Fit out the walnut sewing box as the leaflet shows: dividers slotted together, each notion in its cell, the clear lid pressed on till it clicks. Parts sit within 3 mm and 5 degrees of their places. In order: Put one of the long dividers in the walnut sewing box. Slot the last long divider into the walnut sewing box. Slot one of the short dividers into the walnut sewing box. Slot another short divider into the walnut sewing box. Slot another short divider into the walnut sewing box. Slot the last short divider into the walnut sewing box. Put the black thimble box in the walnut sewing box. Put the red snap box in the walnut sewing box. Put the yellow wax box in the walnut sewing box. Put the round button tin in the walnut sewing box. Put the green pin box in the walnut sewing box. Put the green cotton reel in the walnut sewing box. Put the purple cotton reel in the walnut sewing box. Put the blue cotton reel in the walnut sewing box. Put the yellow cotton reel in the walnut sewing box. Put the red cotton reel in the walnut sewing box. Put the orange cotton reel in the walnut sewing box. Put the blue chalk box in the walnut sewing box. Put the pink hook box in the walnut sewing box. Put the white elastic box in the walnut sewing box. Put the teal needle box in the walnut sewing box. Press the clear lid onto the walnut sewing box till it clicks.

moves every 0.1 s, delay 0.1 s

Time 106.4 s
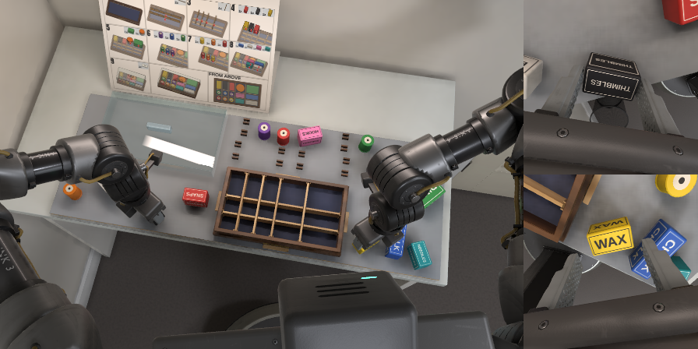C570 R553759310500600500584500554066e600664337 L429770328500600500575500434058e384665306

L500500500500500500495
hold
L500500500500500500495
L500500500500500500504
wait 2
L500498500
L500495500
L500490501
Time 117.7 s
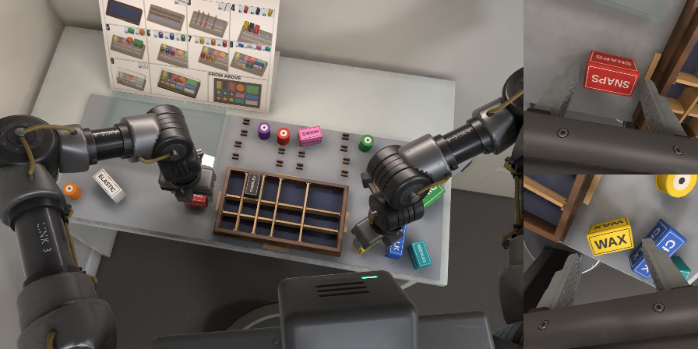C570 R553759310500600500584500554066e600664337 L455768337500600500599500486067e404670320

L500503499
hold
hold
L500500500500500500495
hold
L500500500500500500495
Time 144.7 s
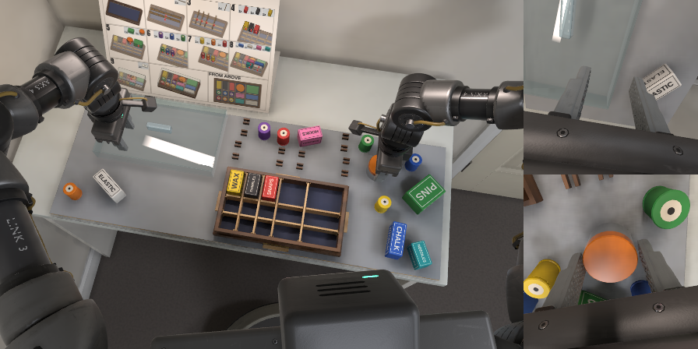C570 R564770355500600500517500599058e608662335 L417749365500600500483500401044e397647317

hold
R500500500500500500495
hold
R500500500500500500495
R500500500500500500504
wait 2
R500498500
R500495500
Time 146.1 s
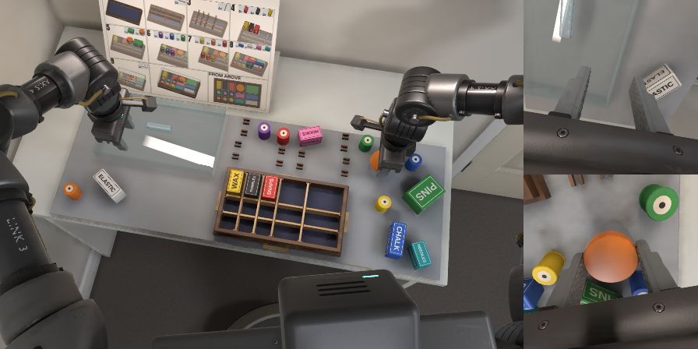C570 R564763355500600500517500599054e609658335 L417749365500600500483500401044e397647317

R496479498
R489483497
R482488494
R473493491
R466497489
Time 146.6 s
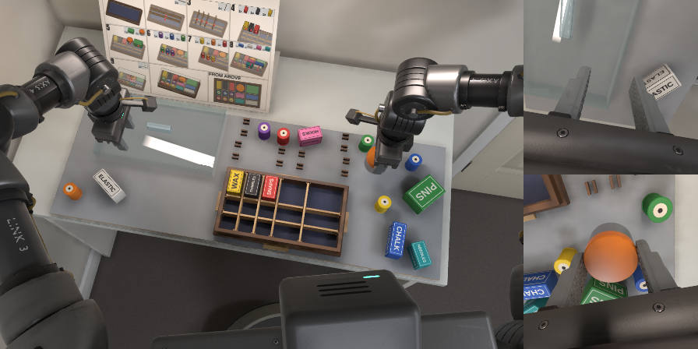C570 R558754353500600500517500599054e608652336 L418749365500600500483500401044e397647317

R462500488
R461499489
R460499488e464499507
R461500488
R461500488
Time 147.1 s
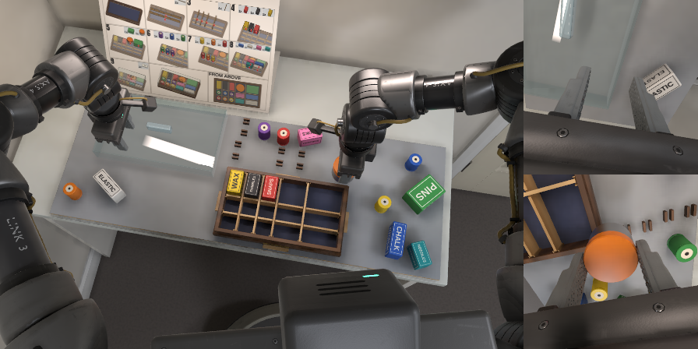C570 R538754347500600500517500599054e592653340 L418749365500600500483500401044e397646317

R461500488
R461499488
R462499488
R467501489
R473504491
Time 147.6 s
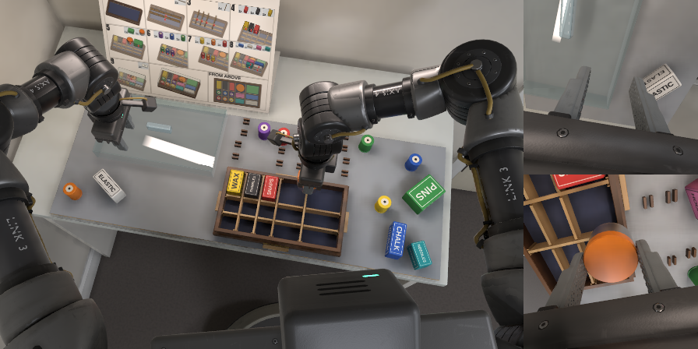C570 R518754341500600500517500599054e574655341 L417749365500600500483500401044e397646317

R483508494
R491510497
R497510499
R499509500
R500508500
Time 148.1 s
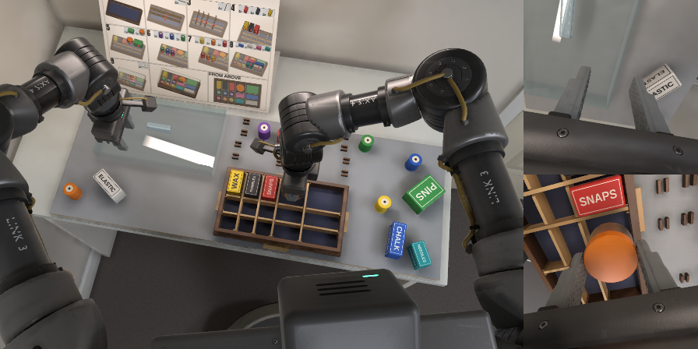C570 R512758339500600500517500599054e565659340 L417749365500600500483500401044e397646317

R500505499
hold
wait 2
R500501500
R500502500
R501503500
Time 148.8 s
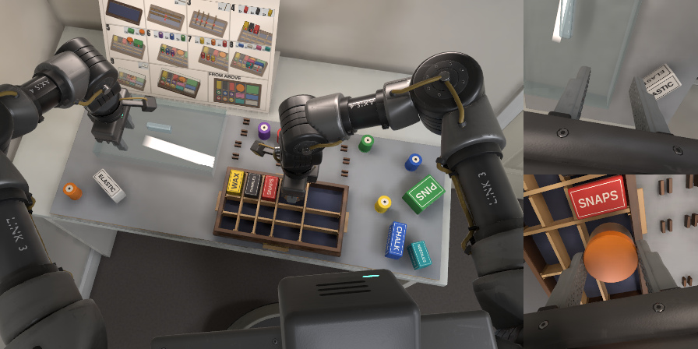C570 R512760339500600500517500599054e565660340 L417749365500600500483500401044e397646317

R501504500
R501506500
R501507500
R500508500
R500509500
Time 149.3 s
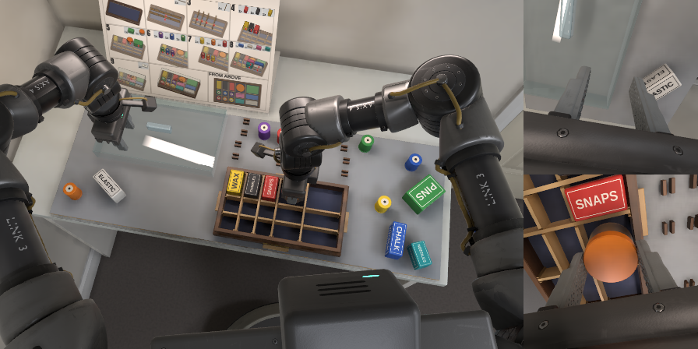C570 R512763339500600500517500599054e565662340 L417749365500600500483500401044e397646317

R500509500
R500508500
R500507500
R500505500
R500503500
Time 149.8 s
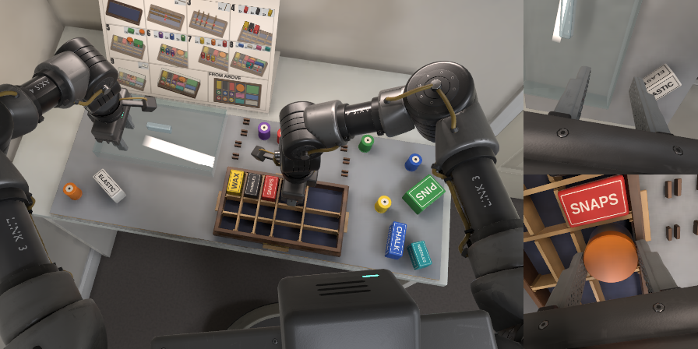C570 R512767339500600500517500599054e564666339 L417749365500600500483500401044e397646317

R500502499
hold
R500501500
hold
hold
R500500500500500500515
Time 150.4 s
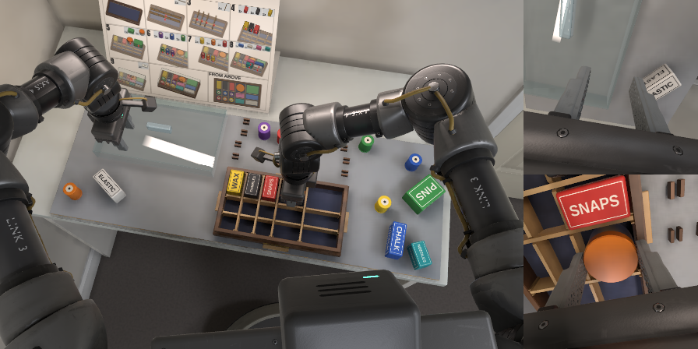C570 R512768339500600500517500599054e564667339 L417749365500600500483500401044e397646317

R500500500500500500510
hold
hold
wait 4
R500498500
R500495500
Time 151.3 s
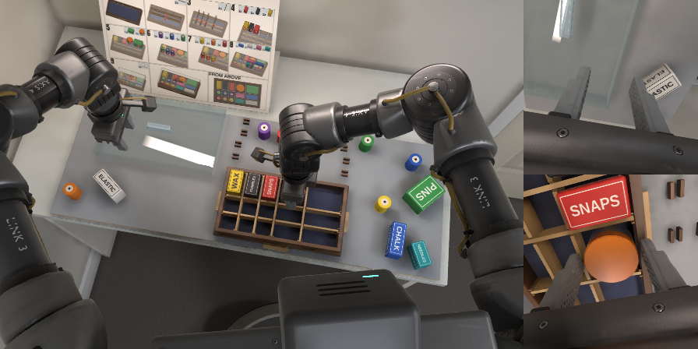C570 R512768339500600500517500599064e564667339 L417749365500600500483500401044e397646317

R501490500
R501486500
R501482500
R502481499
R508483499500498500500
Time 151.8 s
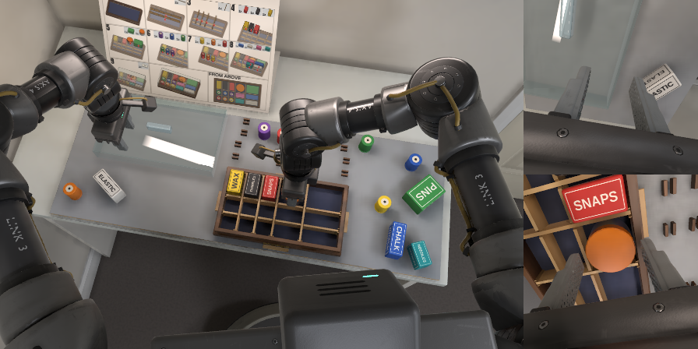C570 R512763339500600500517500599064e565663340 L417749365500600500483500401044e397646317

R515487499500495500504
R526491500500492500500
R535495500500489500500
R542498500500488500500
R544499500500487499500e537490499
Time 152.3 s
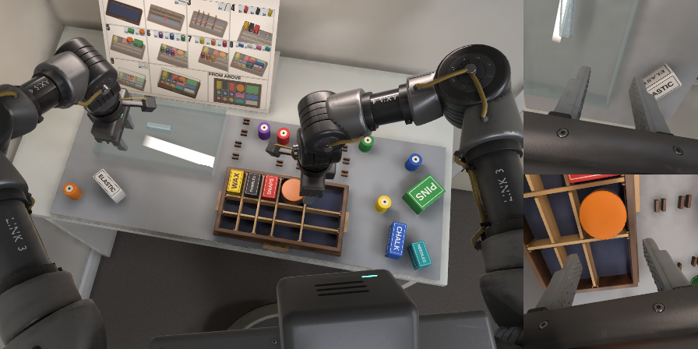C570 R522757339500600500506500600068e575657341 L417749365500600500483500401044e397646317

R545499499499486499500
R544499499499486500500
R545500499500486500500
R545501499500486500503
R546501499500486500500
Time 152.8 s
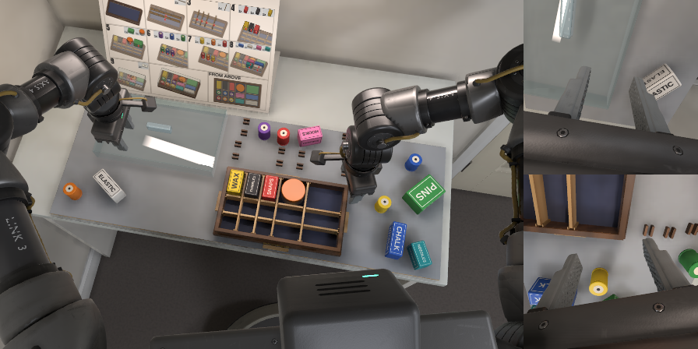C570 R545756339500600500482500598068e596653339 L417749365500600500483500401044e397646317

R546500499500487500496
R546499499500487500500
R544500499500486500500e542502482
R544500500500486499500
R544501499500486499500
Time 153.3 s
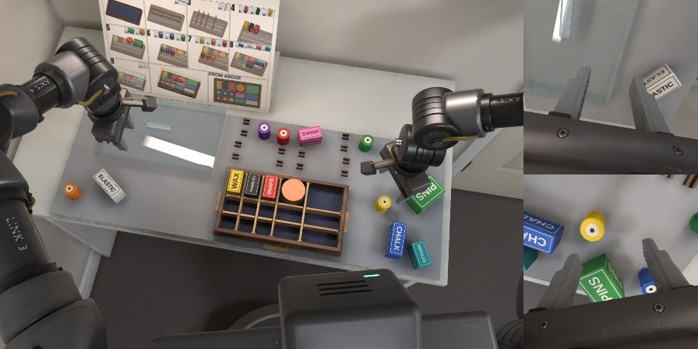C570 R568756338499600500458499591067e618652331 L417749365500600500483500401044e397646317

R540501500500488500500
R534504499500490500500
R523507500500493500504
R514510501500496500500
R506512501
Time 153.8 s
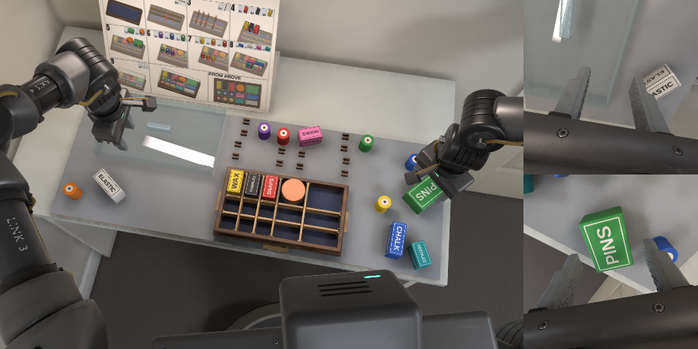C570 R587758338500600500441500581067e634652322 L418749365500600500483500401044e397646317

R502511500500499499497
R500508499
R500505499500500500500
hold
hold
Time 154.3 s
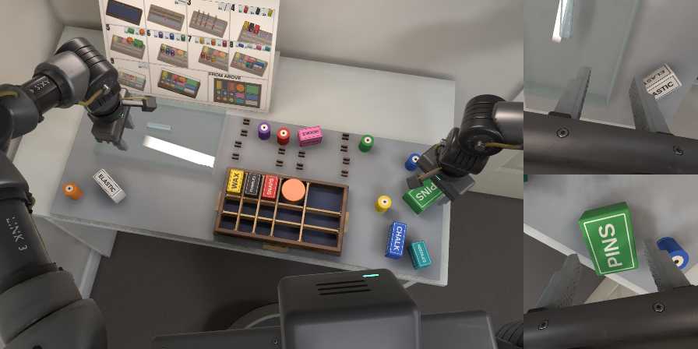C570 R589763338500600500439500579068e634655322 L417749365500600500483500401044e397646317

hold
R499500501
hold
hold
hold
R500502499
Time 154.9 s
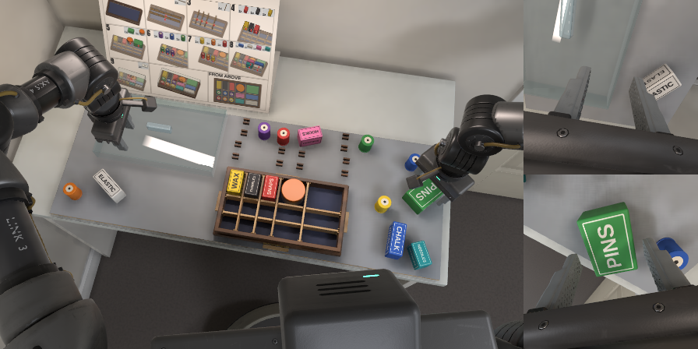C570 R589763338500600500439500580068e634656322 L417749365500600500483500401044e397646317

R500504499
R500507499
R500509500
R500510500
R500510499
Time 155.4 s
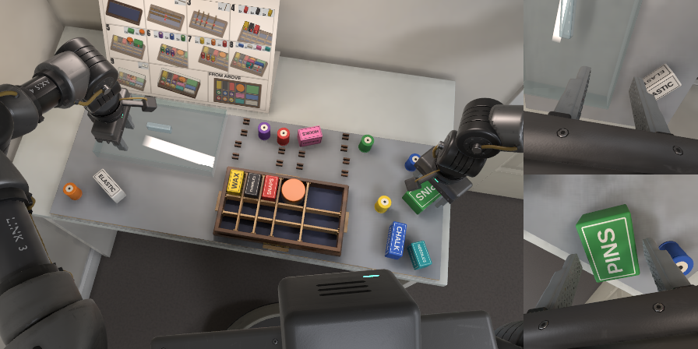C570 R589766338500600500439500580068e633658322 L417749365500600500483500401044e397646317

R500508499
R500506499
R500503500
hold
R500500500
